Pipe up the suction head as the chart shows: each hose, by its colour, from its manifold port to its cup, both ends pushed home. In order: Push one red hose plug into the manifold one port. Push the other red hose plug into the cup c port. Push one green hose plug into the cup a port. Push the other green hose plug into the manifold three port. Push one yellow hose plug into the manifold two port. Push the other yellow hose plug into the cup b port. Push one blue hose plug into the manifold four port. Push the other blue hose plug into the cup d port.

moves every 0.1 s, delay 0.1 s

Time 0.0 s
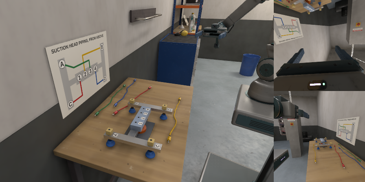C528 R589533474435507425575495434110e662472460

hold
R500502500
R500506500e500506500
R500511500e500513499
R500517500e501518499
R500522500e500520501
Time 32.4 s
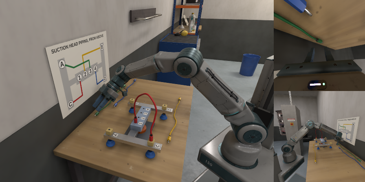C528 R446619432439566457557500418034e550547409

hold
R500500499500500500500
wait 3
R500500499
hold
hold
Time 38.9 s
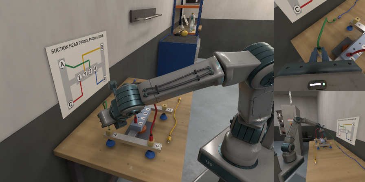C528 R472598378463575554582500557013e580531355

R500504500
R500506500
R500509500
R500510500
R500514500
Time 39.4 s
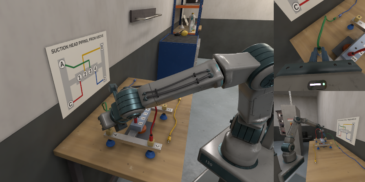C528 R473601378462575554582500557013e580532354

R500515500
R500515499
R500514499
hold
hold
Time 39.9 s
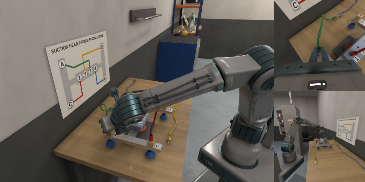C528 R473603378461574555582501557013e579533352

R500505500
R500500500
R500498500
hold
R500500500
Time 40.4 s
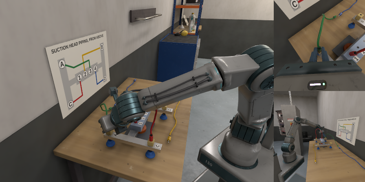C528 R473603378463575554582500557013e579533353

R500502500
hold
hold
R500502500500500500510
hold
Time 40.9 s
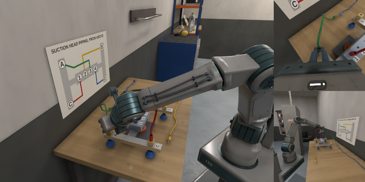C528 R473603378463575554582500557013e579532353

hold
hold
R504497494501499499500
R511490485502496496500
R516485479504492492500
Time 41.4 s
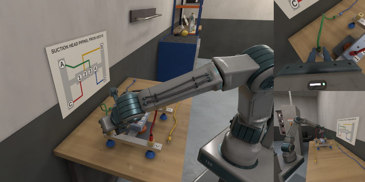C528 R473604377463575555582499557023e580532353

R516485479507488487500
R512484484509485484500
R509479491508484483500
R506474501507484483500
R502472508507484483500
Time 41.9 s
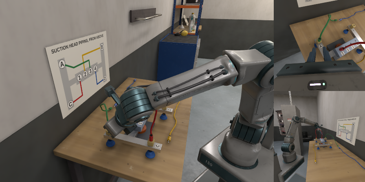C528 R480594368468577556564474572023e583530355

R499472513507484482500
R497473516507483482500
R496474520506483483500
R495474522506483483500
R494475526505483483500
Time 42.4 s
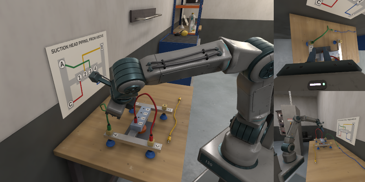C528 R480579375477579556526449582023e580529361

R492479528504483483500
R491482533504482483500
R490486536504482483500
R490490538503482483500
R489494540503482483500
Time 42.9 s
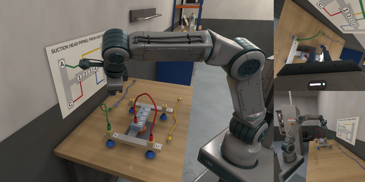C528 R476568392485581556480442579023e572531368

R489498543503482483500
R488504544502481483500
R488511545501481483500
R488519544501481484500
R488528541500481484500
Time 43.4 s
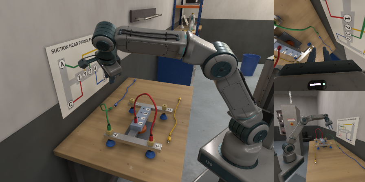C528 R470569415494584554437454563023e561536378

R490536536500481484500
R491542532500482485500
R492546527499482486500
R493548523498483487500
R494549520499484487500
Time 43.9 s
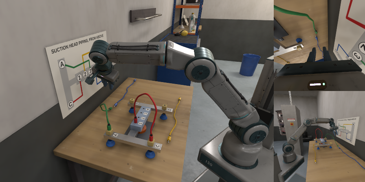C528 R465590434500585552409478536023e552542388

R495547516499485489500
R496542511498487491500
R498535507498491493503
R499529504499495496500
R500519502500497498500
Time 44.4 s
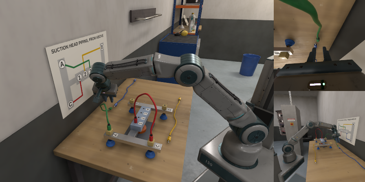C528 R463614442505587549401498513023e545549393

R500508500
hold
hold
hold
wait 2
R501504500500500500496
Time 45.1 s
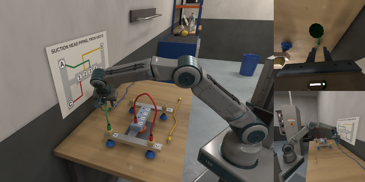C528 R463619443505587549400500510026e544550393

R501509500
R501513499499500499500
R501513499
R501510500
R500507500
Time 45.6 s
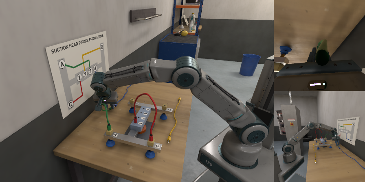C528 R463624443506587549401501510022e544551393

hold
hold
R501500500500500500477
hold
R500500500
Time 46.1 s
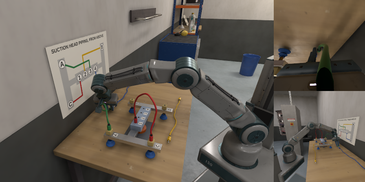C528 R463626443506587549401501510014e543552393

hold
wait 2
R501485499499501502500
R504470496497502504500
R511459491493504509500
R517457485489507513500
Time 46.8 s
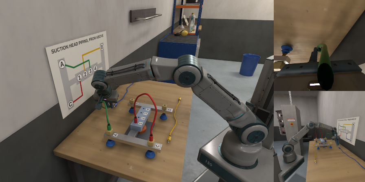C528 R464619442504588547401498512013e546548393

R524460479486509516500
R528467475485510516500
R530475474484512515500
R529482474483512514500
R527487476483512513500
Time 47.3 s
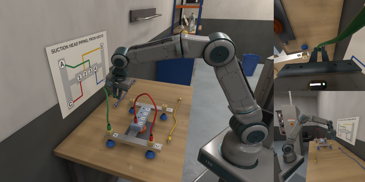C528 R476600430484595525408476532013e571528394

R525489477483513513500
R524491478482513512500
R523492479482513511500
R521494481482513510500
R519495482481513509500
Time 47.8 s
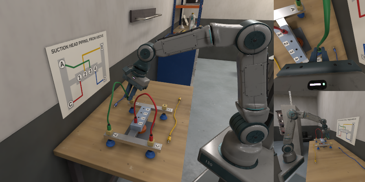C528 R490594418463593501427470562013e595519393

R518497483481514508500
R518498484481514507500
R517500485480514506500
R515503486481513505500
R512508489486510503500
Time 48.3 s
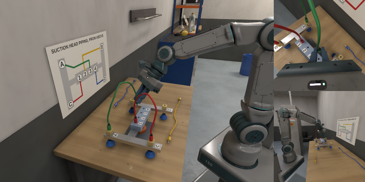C528 R500593409447583482452487587013e612516393

R509511492491506501500
R504508496495503501500
hold
hold
hold
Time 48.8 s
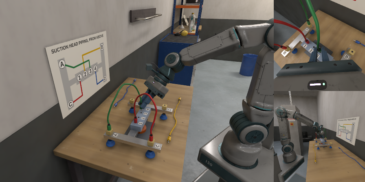C528 R503596405441577476462500593013e616516392

R500502500
R500504500
R500506501
R500506501
R500507501
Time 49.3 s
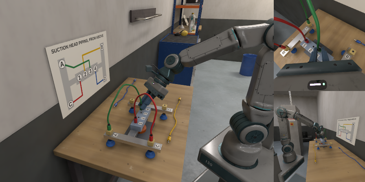C528 R504598405441577476462500592013e615516392

R500508500
R500511500
R499515500
R499515500
R499515499
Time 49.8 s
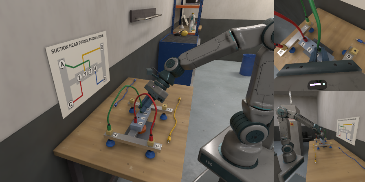C528 R504602405440576476462500592013e613516393

hold
R499509499
R499505499
R500500500
R500499499
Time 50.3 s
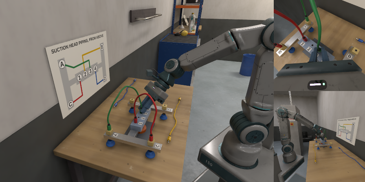C528 R504603405440577476462500592013e613516393

hold
R499500499
R500501500
hold
hold
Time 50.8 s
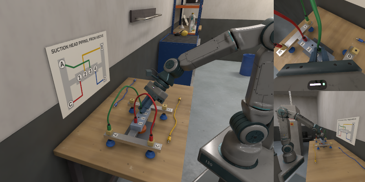C528 R504603405441577476462500592013e613516393

R500502500500500499510
hold
R499501500
hold
R507496502499501500500
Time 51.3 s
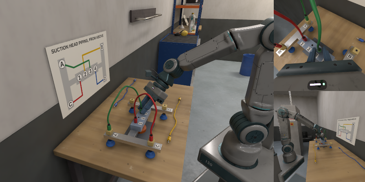C528 R503603405442578476462500592023e612516393

R519489508497502499500
R529485510493505497500
R533486509488510494500
R532491501484513492500
R528499490483514491500
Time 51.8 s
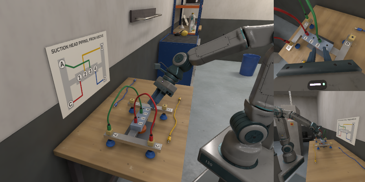C528 R516597409443577472473515595023e623516392

R522505483483514490500
R517507480484514489500
R513508481484514488500
R511508483484514488500
R509508485485514488500
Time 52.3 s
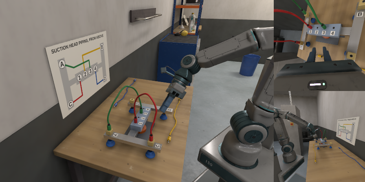C528 R526600399449577462505546588023e631517390

R508508486485513488500
R507508487485513487500
R506509489486514486500
R505509490487514486500
R504508491487514486500
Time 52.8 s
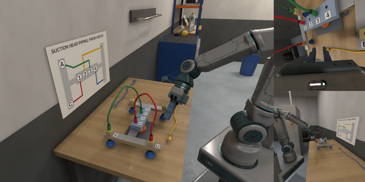C528 R530604392456577454540563567023e629517390

R504508492488514485500
R504508494488513485500
R503508495489513485500
R502508496489514484500
R502508496490514483500
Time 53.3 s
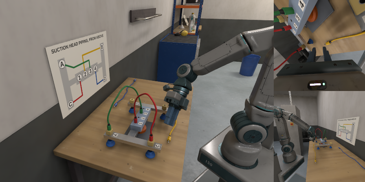C528 R532609389465577447571559538023e623516390

R502508496491514483500
R502507497491514483500
R502507497491514483500
R501507498492513483500
R501507498493513482500
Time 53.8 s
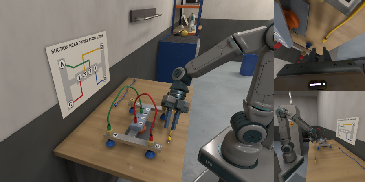C528 R533613387475577441593536507023e616516392

R501506499494514482500
R501506499494514482500
R501508499495512484503
R500512499497508488500
R500511499498505493500
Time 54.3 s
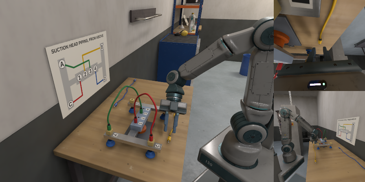C528 R534617386485576437598504481026e608517394

hold
hold
hold
hold
hold
R501504500500500500496
